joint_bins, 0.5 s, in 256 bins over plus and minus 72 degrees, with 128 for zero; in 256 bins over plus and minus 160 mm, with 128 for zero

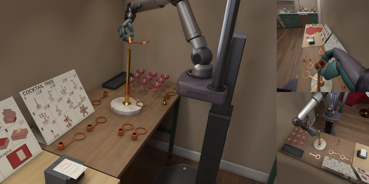R joints 15 33 -2 72 43 99 -70, 508 5 470, -51 25 -82, 47 88 -3, 20, tips 15 29 123, 23 67 125, 5 62 125, -11 43 56, -22 42 51. Torso joints 779. Base. Camera -151 1326 775, 37 -84 -41, -90 -42 6

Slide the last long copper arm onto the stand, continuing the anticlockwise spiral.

127 124 128 132 126 122 122 16 128 128 129 128 128 128 128 128 128 128 128 128 128 128 128 128 128 128 128
